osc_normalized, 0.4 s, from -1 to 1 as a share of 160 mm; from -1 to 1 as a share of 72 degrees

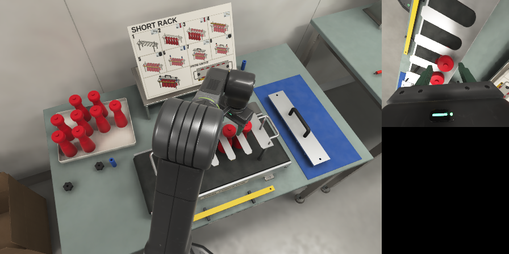R 381 -436 255, 0 0 -100, 94 34 -1, 64. Base. Camera 40 -63 1082, 42 -26 -87, -51 -86 1

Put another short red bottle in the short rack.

[0.132, 0.177, 0.409, 0.002, 0.000, 0.024, -0.17, 0.000, 0.000, 0.000]
